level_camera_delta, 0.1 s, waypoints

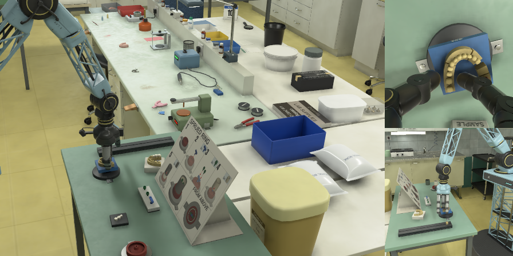R -301 1055 1669, 0 100 5, -6 -5 100, 21, tips 0 -24 176, 30 115 165, 0 21 179, -30 115 164. Camera 1974, 1 47 88, 100 -3 0

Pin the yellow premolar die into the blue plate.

R500486500500500500501t500499500i500510493m500500499r500508493
